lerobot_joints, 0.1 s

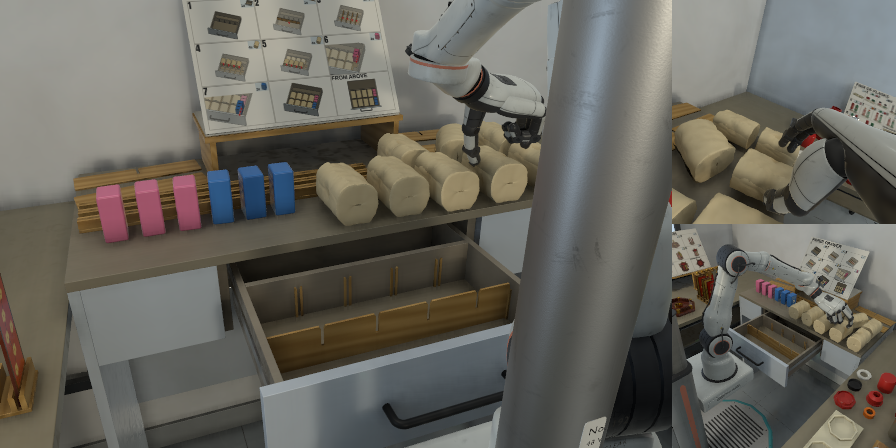R joints 12 11 108 -83 61 105, 630 -295 236, 30 -26 -92, 0 -96 27, 81, tips 21 15 177, 34 117 178, 9 118 178, -14 57 94, -30 55 84. Torso joints 390. Base. Camera -231 335 583, 85 -30 -44, -34 -94 -1
{"j1.pos": 12.0, "j2.pos": 10.9, "j3.pos": 107.6, "j4.pos": -82.9, "j5.pos": 60.6, "j6.pos": 105.3, "grip.pos": 60, "thumb_x.pos": 21.5, "thumb_y.pos": 14.8, "thumb_z.pos": 176.9, "index_x.pos": 33.8, "index_y.pos": 117.1, "index_z.pos": 178.2, "middle_x.pos": 9.2, "middle_y.pos": 117.5, "middle_z.pos": 178.2, "ring_x.pos": -14.1, "ring_y.pos": 57.1, "ring_z.pos": 93.9, "little_x.pos": -30.4, "little_y.pos": 55.5, "little_z.pos": 84.4, "t1.pos": 390.5, "forward.pos": 0.0, "left.pos": 0.0, "turn_left.pos": 0.0}

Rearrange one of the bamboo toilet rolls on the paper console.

{"j1.pos": 12.0, "j2.pos": 8.7, "j3.pos": 107.8, "j4.pos": -81.6, "j5.pos": 61.8, "j6.pos": 102.4, "grip.pos": 60, "thumb_x.pos": 21.3, "thumb_y.pos": 14.5, "thumb_z.pos": 177.3, "index_x.pos": 33.8, "index_y.pos": 117.9, "index_z.pos": 178.2, "middle_x.pos": 9.1, "middle_y.pos": 117.8, "middle_z.pos": 178.2, "ring_x.pos": -14.1, "ring_y.pos": 57.2, "ring_z.pos": 93.9, "little_x.pos": -30.3, "little_y.pos": 55.4, "little_z.pos": 84.1, "t1.pos": 390.4, "forward.pos": -0.2, "left.pos": 0.0, "turn_left.pos": 0.0}
